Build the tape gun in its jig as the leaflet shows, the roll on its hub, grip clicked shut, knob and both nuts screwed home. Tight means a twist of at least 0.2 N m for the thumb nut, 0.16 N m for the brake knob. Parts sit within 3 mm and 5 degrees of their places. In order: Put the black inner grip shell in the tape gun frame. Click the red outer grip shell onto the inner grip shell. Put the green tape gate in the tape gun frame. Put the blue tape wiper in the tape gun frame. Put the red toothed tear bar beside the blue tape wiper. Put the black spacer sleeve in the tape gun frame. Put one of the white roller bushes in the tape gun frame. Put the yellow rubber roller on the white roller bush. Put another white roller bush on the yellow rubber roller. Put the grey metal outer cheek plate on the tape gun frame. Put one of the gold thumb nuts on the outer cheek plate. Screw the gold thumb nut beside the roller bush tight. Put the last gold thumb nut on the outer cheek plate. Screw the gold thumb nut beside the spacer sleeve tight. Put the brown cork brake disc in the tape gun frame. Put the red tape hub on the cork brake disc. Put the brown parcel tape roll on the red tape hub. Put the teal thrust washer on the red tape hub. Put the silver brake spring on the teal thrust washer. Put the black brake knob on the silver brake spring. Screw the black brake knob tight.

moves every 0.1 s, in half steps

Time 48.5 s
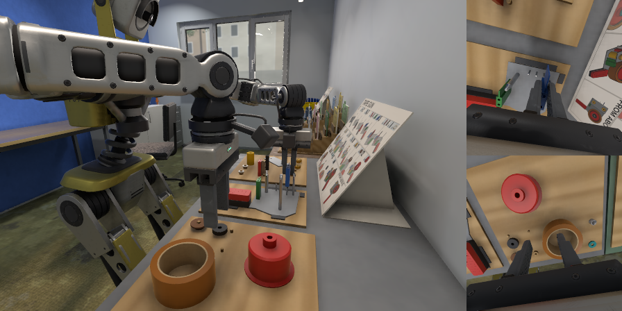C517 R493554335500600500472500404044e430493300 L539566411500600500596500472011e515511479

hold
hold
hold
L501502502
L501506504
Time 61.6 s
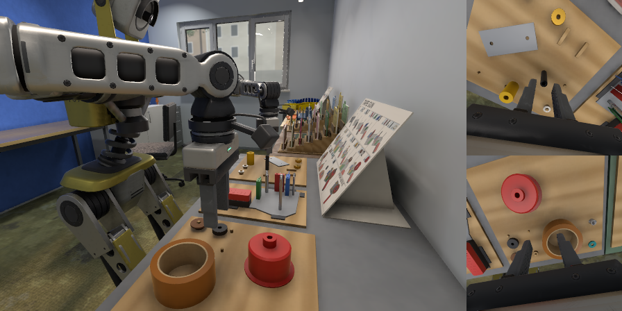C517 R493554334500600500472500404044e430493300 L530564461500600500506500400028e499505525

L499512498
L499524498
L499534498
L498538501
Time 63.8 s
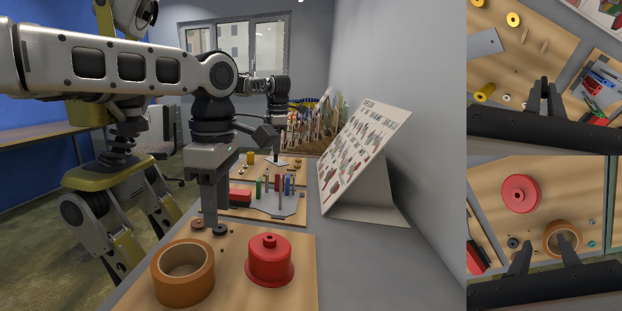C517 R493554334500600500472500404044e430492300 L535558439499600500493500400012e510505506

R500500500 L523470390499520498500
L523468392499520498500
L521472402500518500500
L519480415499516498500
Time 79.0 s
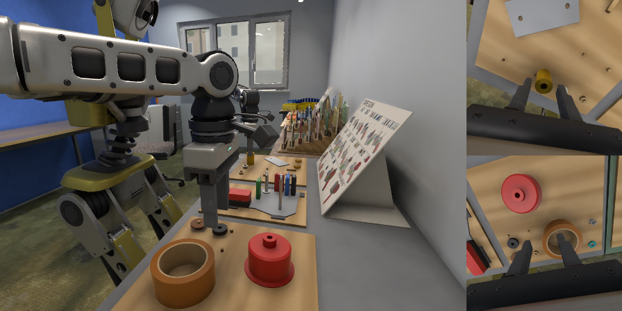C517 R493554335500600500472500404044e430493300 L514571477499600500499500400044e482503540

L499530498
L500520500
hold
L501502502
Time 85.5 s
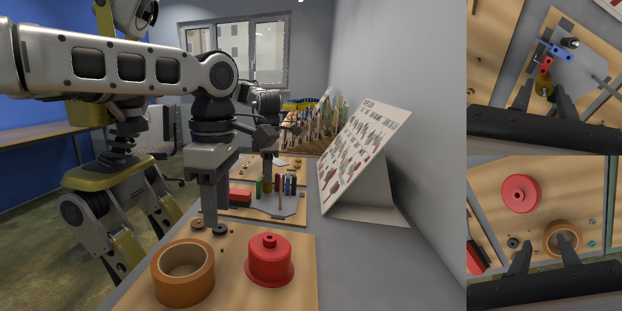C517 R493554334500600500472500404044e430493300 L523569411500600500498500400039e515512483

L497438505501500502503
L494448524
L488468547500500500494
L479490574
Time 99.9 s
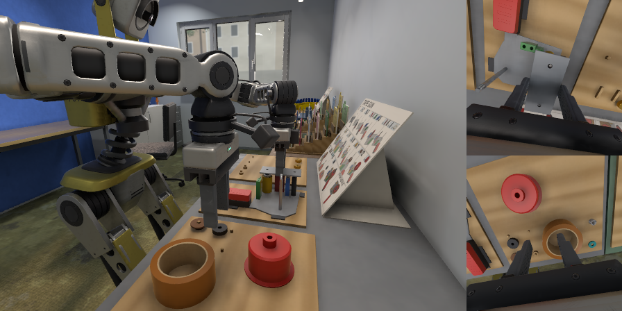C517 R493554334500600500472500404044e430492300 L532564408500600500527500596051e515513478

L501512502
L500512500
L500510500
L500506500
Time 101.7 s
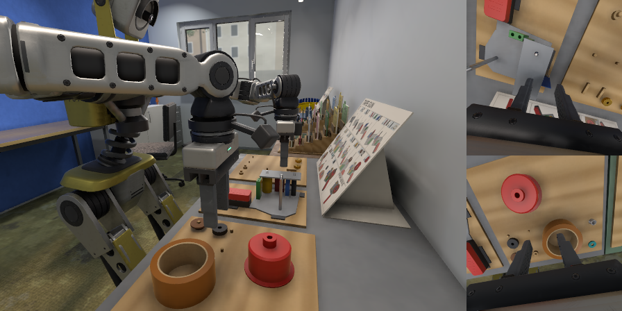C517 R493554334500600500472500404044e430492300 L537560417500600500517500599039e515511483

L539512588498468501500
L542516591500466500500
L540516595500466500500
L539516596500466500500
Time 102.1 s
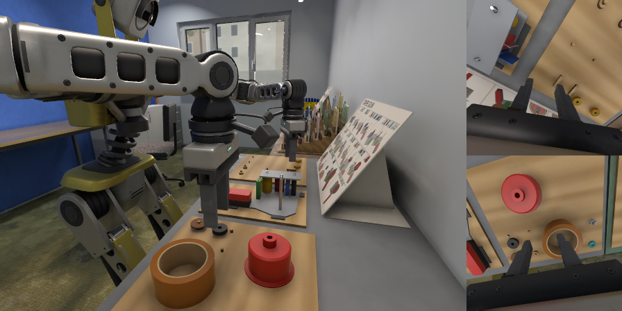C517 R493554334500600500472500404044e430492300 L546563437500600500491500600039e512512499

L542516594500464500500
L543516589502466499500
L540516585502470499500
L533514575500474500500
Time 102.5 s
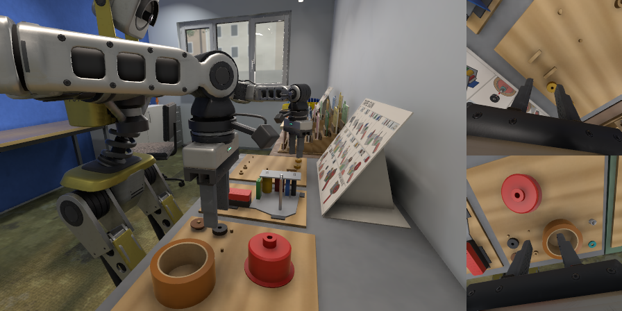C517 R493554334500600500472500404044e430493300 L555566456500600500467500594039e508512509

L525510553500480500500
L516506531500488500500
L506502513
L501500504
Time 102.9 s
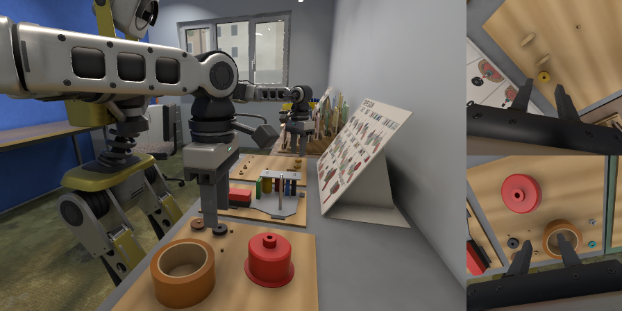C517 R493554334500600500472500404044e430492300 L558567462500600500459500591039e506512512

hold
hold
L500510500
L503522500
L503538500
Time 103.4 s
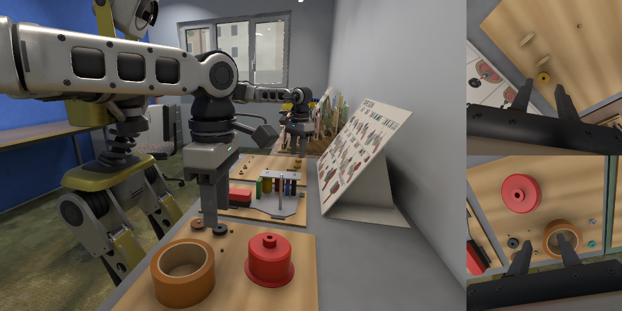C517 R493554335500600500472500404044e430492300 L558570463500600500460500591039e506513512

L500546500
L499542498
L500532500
L500522500
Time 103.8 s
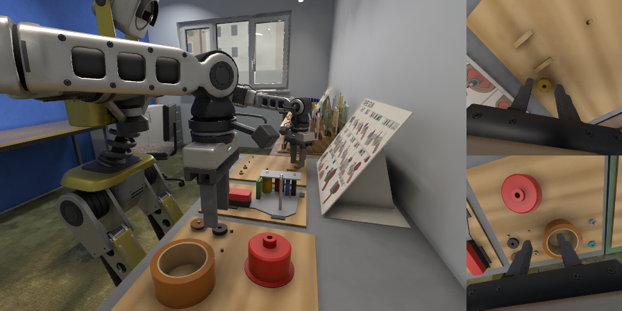C517 R493554335500600500472500404044e430492300 L558579462500600500460500592039e506516511

L501514502
L500506500
hold
L500500500500500500461
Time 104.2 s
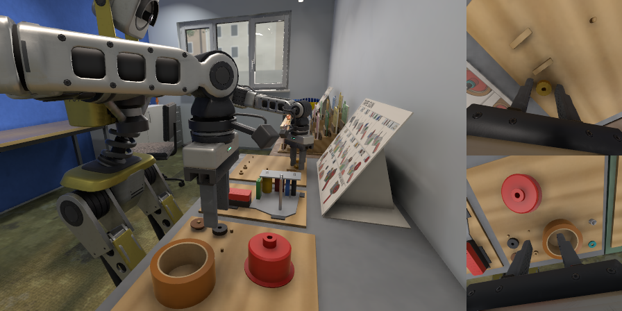C517 R493554335500600500472500404044e430492300 L558580462500600500460500592039e505517511

hold
hold
hold
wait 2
L500488500
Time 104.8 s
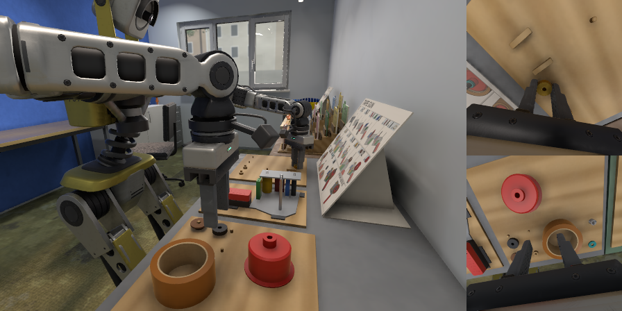C517 R493554335500600500472500404044e430492300 L559581463500600500460500592025e505517511

L497472497500498500500
L490458485500494500500
L480454467500488500500
L463458445501482502500
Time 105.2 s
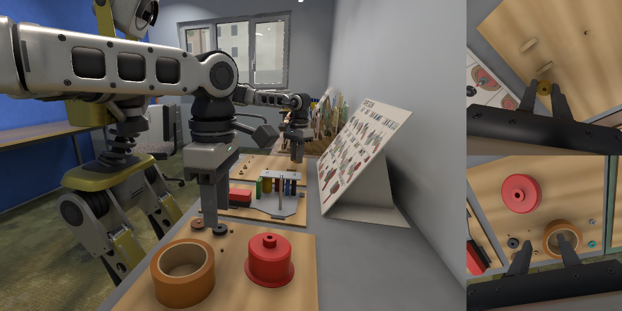C517 R493554335500600500472500404044e430492300 L556573459500600500455500589025e506514511

L450464424501476502500
L444468414500472500500
L442470412500470500500
L442470412500470500500
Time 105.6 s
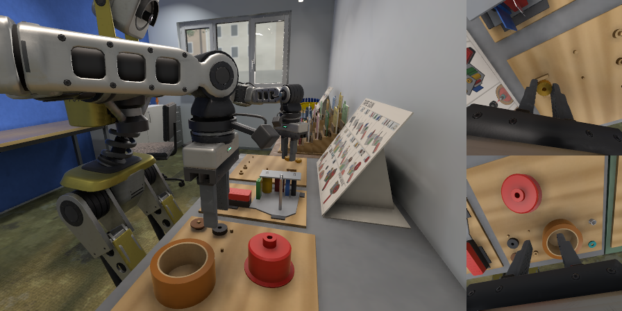C517 R493554335500600500472500404044e430492300 L544565441500600500438500579025e509515504

L441472411500470500500
L441474411498470501500
L444478414498470501500e517498437
L448482426500474500500
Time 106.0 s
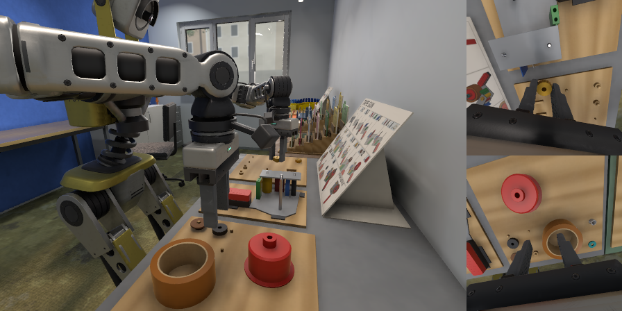C517 R493554335500600500472500404044e430493300 L531559422500600500422500562025e513515491

L456488437500478500500
L468498454498484501500
L481508469501490502500
L491514484
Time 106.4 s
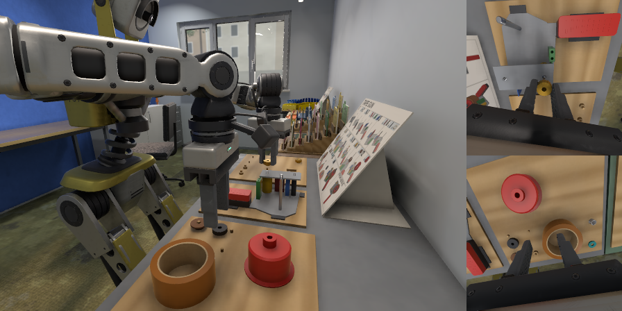C517 R493554335500600500472500404044e430493300 L523559412500600501415500552025e514516482

L498514494
L500508500497500500500
hold
hold
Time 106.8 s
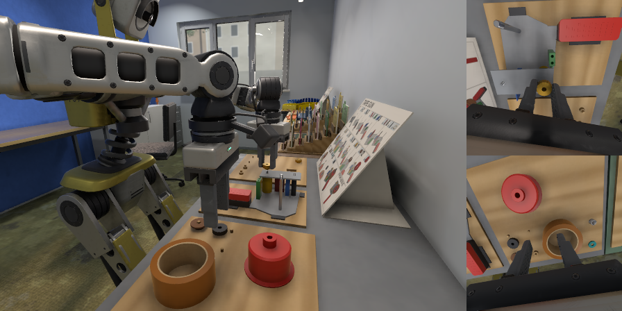C517 R493554335500600500472500404044e430493300 L523561411500600500414500552025e513517482

L500500500
hold
L500504500
L502508499
L502510499
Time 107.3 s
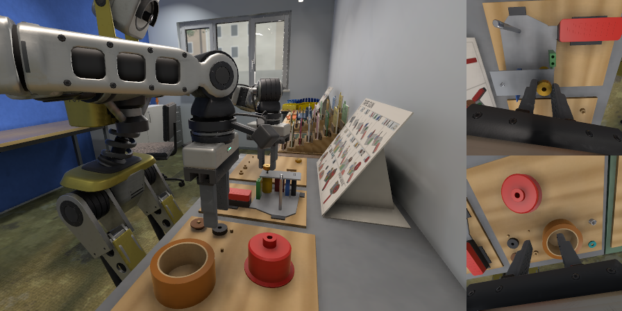C517 R493554335500600500472500404044e430493300 L523562411500600500414500552025e513517482

L502510499
L501508502
L501508502
hold
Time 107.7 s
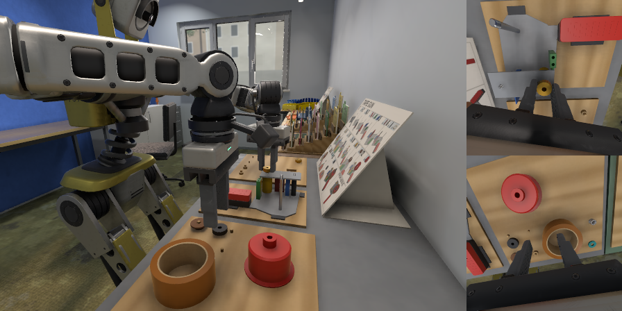C517 R493554335500600500472500404044e430493300 L523563411500600500415500552025e513518482

hold
hold
L503506500500546500500
L502506499500592500500
L503506500500606500500
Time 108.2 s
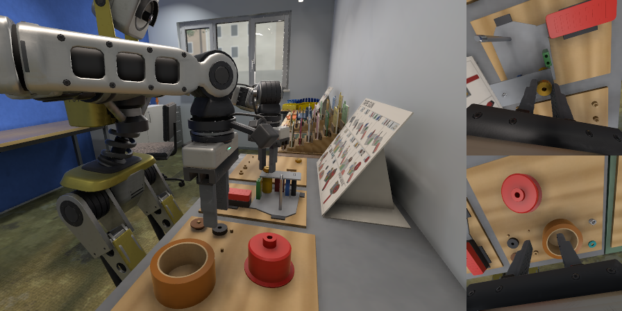C517 R493554335500600500472500404044e430493300 L523563411500600500437500577025e514517482

L501506502500608500500
L501506502500610500500
L500506500500610500500
L503506500500610500500
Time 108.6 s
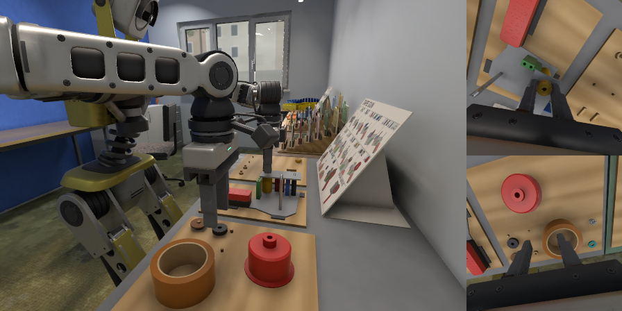C517 R493554335500600500472500404044e430493300 L523563411499600500513500599025e514514482

L503506500500610500500
L503506500500610500500
L501506502500610500500
L501506502500610500500
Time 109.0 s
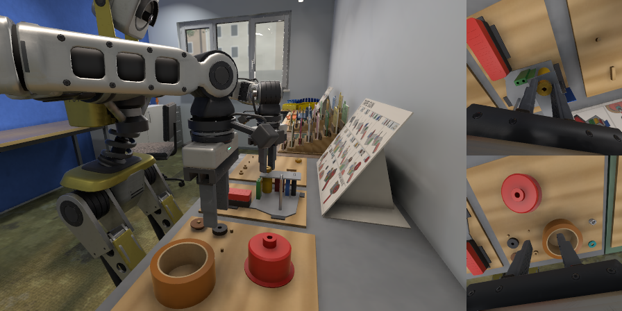C517 R493554335500600500472500404044e430493300 L523563411500600501582500557025e515511482

L503506500500610500500
L503506500500610500500
L503506500500610500500
L503506500500610500500
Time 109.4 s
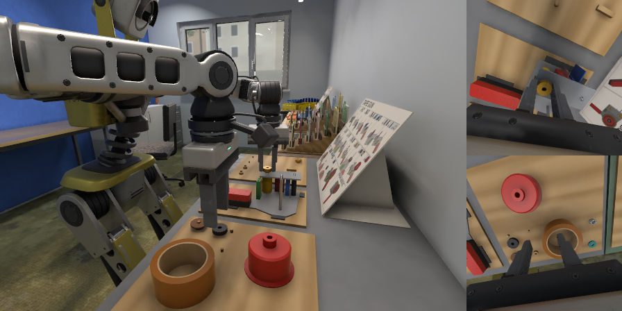C517 R493554335500600500472500404044e430493300 L523563411500600501599500489025e515509482

L502506499500610500500
L502506499500610500500
L502506499500610500500
L502506499500610500500
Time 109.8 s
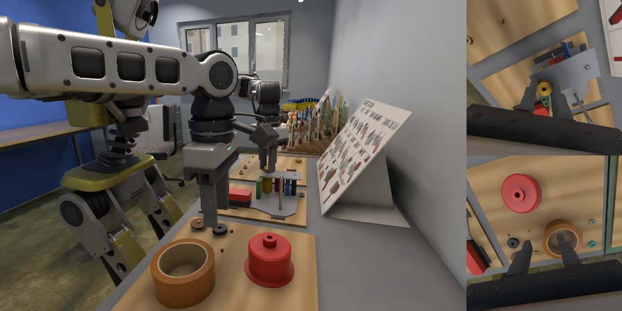C517 R493554335500600500472500404044e430493300 L523563411501600500550500413025e516507482

L502506499500610500500
L502506499500610500500
L500506500500610500500
L500506500500610500500
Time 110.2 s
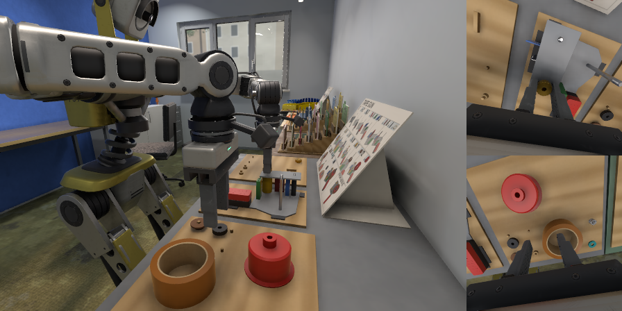C517 R493554335500600500472500404044e430493300 L523563411501600500480500402025e516505483

L500506500500610500500
L500506500500610500500
L500506500500602500500
L500506500501564502500
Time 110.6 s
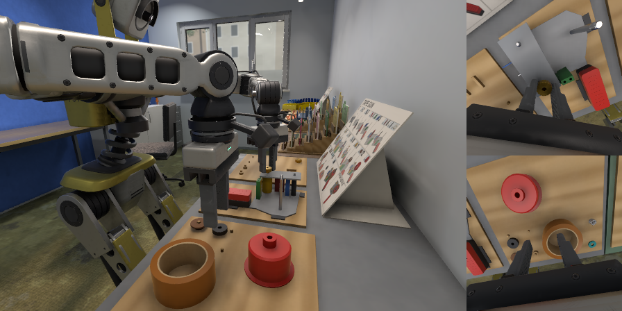C517 R493554335500600500472500404044e430493300 L523563411500600499411500455025e516504483

L501506502500524500500
hold
hold
L501506502503500500514
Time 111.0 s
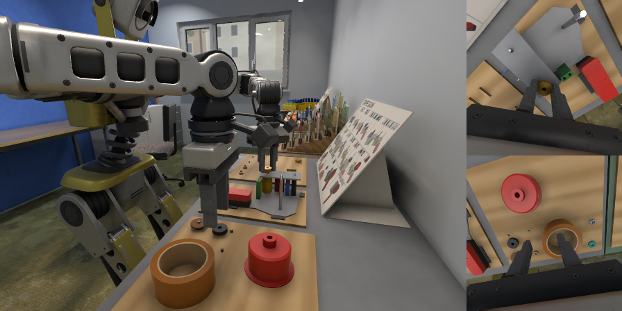C517 R493554335500600500472500404044e430493300 L523563411500600499406500465025e516504483

L501506502503500500509
L500504500500500500500
hold
L500500500500492500500
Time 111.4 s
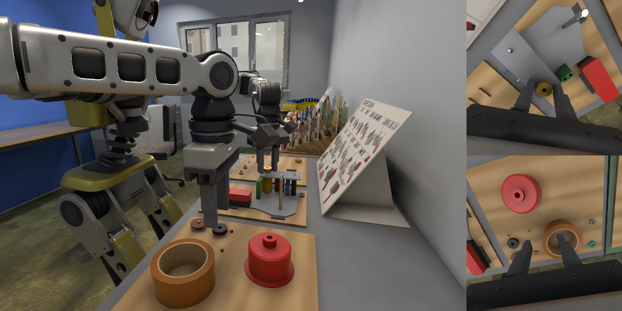C517 R493554335500600500472500404044e430493300 L523564411500600500406500465034e516504483

L500500500500452500500
L500500500500410500500
L500500500500392500500
L500500500500388500500
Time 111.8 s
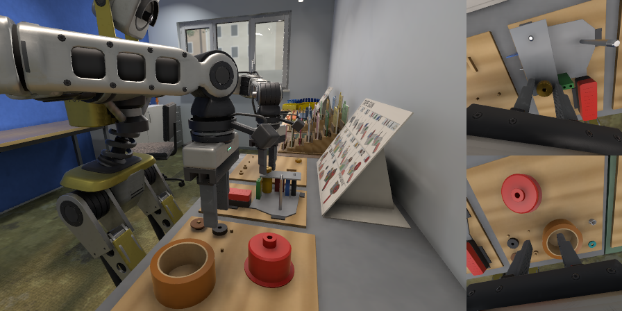C517 R493554335500600500472500404044e430493300 L523564411500600500440500420034e516505483

L500500500500388500500
L500500500500388500500
L500500500500388500500
L500500500500388500500
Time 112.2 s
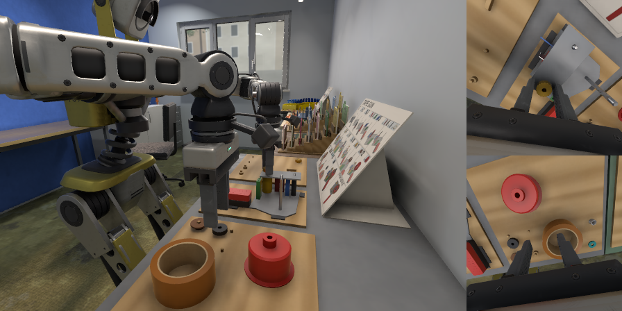C517 R493554334500600500472500404044e430493300 L523564411500600500521500402034e516507483

L500500500500388500500
L500500500500388500500
L500500500500388500500
L500500500500388500500
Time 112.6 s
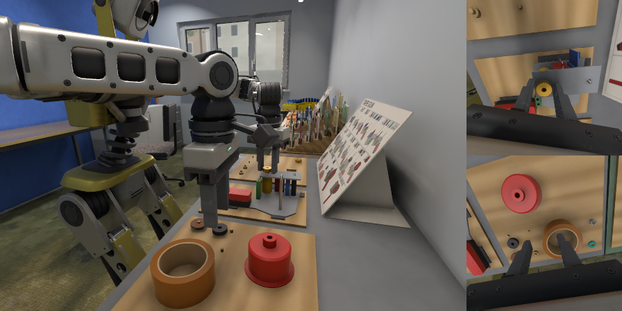C517 R493554334500600500472500404044e430493300 L523564411500600500587500451034e515509482

L500500500500388500500
L500500500500388500500
L500500500502388499500
L500500500502388499500
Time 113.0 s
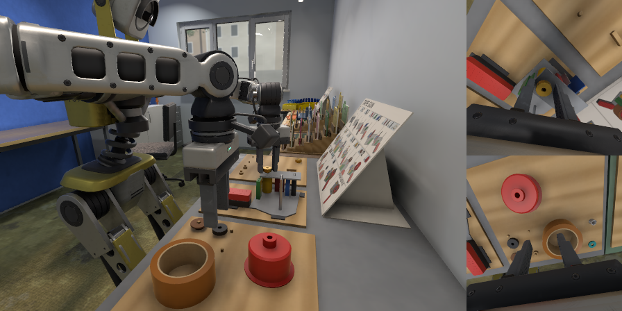C517 R493554335500600500472500404044e430493300 L523564411500600501594500534034e515511482

L500500500500388500500
L500500500500388500500
L500500500500388500500
L500500500500388500500
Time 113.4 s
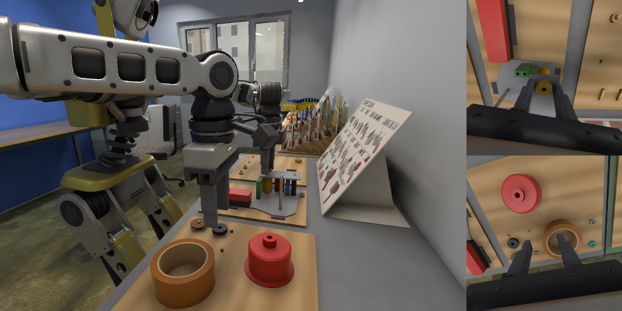C517 R493554335500600500472500404044e430493300 L523564411500600500537500593034e514514482

L500500500500388500500
L500500500500388500500e498504501
L500500500500388500500
L500500500500388500500
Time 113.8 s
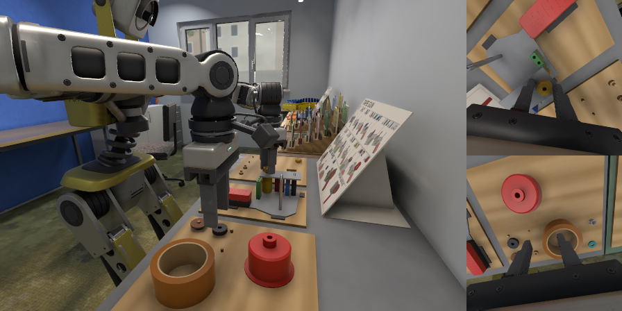C517 R493554334500600500472500404044e430492300 L523564411499600500454500589034e514515482

L500500500500388500500
L500500500500394500500
L500500500500424500500
L499500498500456500467
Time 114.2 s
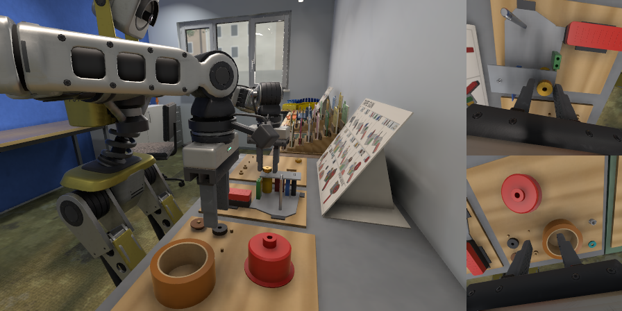C517 R493554335500600500472500404044e430493300 L523564411500600499406500535034e513518482

hold
L500500500501496502500
hold
L503500500500508500500
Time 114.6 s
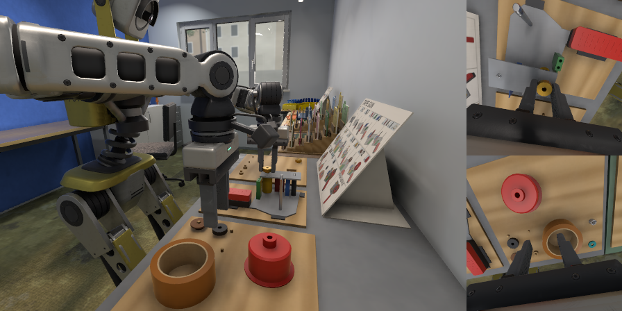C517 R493554335500600500472500404044e430493300 L523564411499600500404499527025e513519482

L503500500500548500500
L503500500500592500500
L500500500500612500500
L500500500500616500500
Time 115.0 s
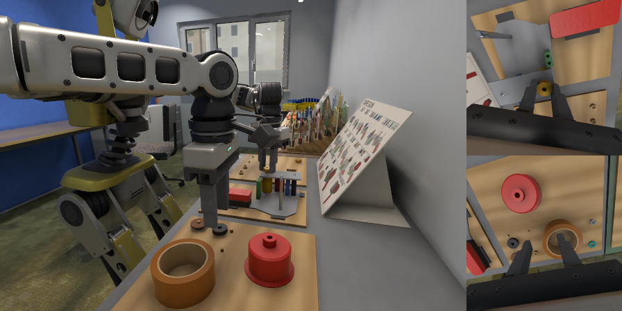C517 R493554335500600500472500404044e430493300 L523564411499600500426499567025e514516482

L500500500500616500500
L500500500500616500500
L500500500500616500500
L500500500500616500500
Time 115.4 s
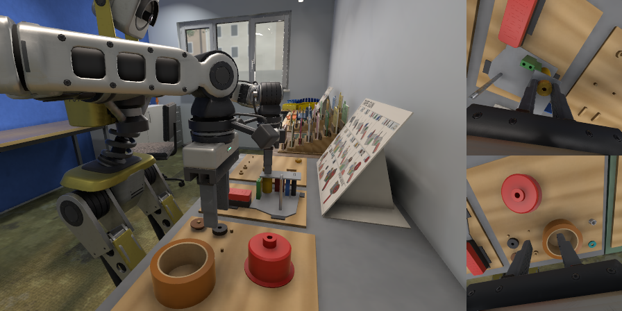C517 R493554335500600500472500404044e430493300 L523564411500600501515499599025e514513482

L500500500500616500500
L500500500500616500500
L502500499498614501500
L503500500498614501500
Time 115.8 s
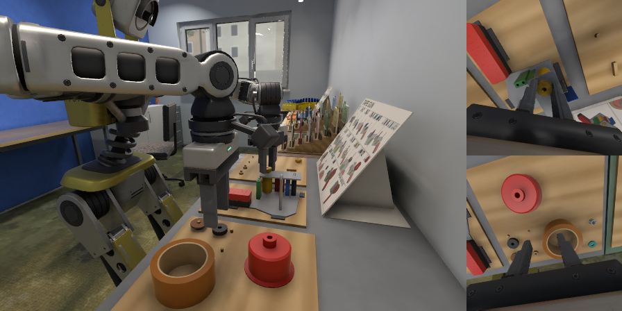C517 R493554335500600500472500404044e430493300 L523564411500600501580500560025e515511482

L503500500500616500500
L503500500500616500500
L503500500500616500500
L501500502500616500500
